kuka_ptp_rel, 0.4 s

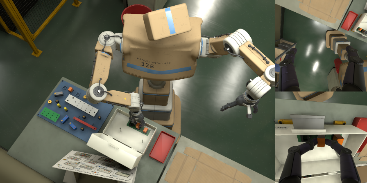R joints 86 10 -115 108 -62 -22 118, 332 -101 77, 17 8 -98, 38 91 14, 13, tips 0 -15 144, 0 15 144. L joints 155 3 142 70 84 77 -42, 378 375 517, 0 0 -100, 0 -100 0, 126, tips 0 75 146, 0 -74 147. Torso joints 650. Base. Camera 882 -37 1718, -43 -5 -90, -8 100 -1

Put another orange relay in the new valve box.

R: PTP_REL {A1 0.18, A2 -4.69, A3 0.99, A4 -12.78, A5 -3.16, A6 13.88, A7 -6.08}
R: GRIP(0.0)
L: PTP_REL {A1 0.01, A2 0.00, A3 0.10, A4 -0.02, A5 -0.04, A6 0.06, A7 0.06}
